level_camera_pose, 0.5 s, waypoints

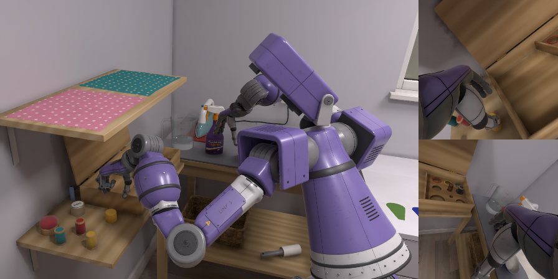R 91 493 1174, 0 100 0, -58 0 81, 96, tips 15 -12 123, 21 106 124, 4 106 125, -13 107 122. L -259 588 917, -9 100 3, 94 9 -32, 47, tips 15 -16 124, 23 -77 125, 6 -78 125, -10 -40 66. Base. Camera 676, 2 40 92, 100 -6 0
R523623543500600500442500581096t500500500i500500500m500500500r500500500 L435647479491600503594509468047t500500500i500500500m500500500r500500500 B500500500

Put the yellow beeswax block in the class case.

L434656472495600502595505468047m500501500r500500499
